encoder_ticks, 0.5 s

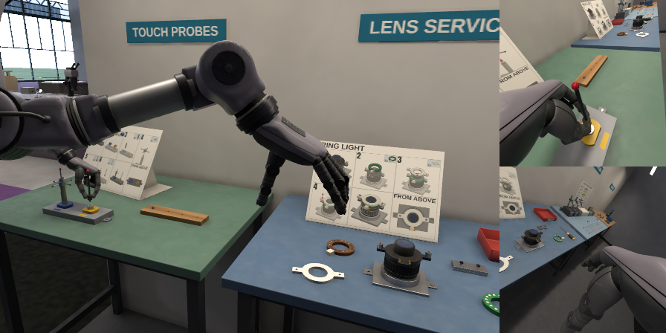R joints 18 18 88 4 -68 25, 584 -427 1204, 7 3 -100, 91 -41 5, 96, tips 15 -12 123, 26 105 124, 5 106 125, -16 106 122, -40 102 103. L joints -42 28 97 60 -20 -6, 180 362 963, -1 -40 -91, -98 -16 8, 2, tips 14 -35 124, 22 -60 125, 5 -45 63, -12 -42 56, -28 -40 51. Torso joints 799. Base. Camera 348 -873 1399, 31 91 -28, 95 -32 2
2255,2253,3048,2095,1269,2337,96,15,-12,123,26,105,124,5,106,125,-16,106,122,-40,102,103,1571,2371,3148,2725,1825,1975,2,14,-35,124,22,-60,125,5,-45,63,-12,-42,56,-28,-40,51,799,0,0,2048

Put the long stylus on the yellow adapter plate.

2254,2253,3048,2095,1269,2337,96,15,-12,123,26,105,124,5,106,125,-16,106,122,-40,102,103,1584,2366,3127,2752,1821,1942,0,19,-48,120,21,-46,120,5,-45,62,-12,-43,55,-28,-41,50,799,0,0,2048
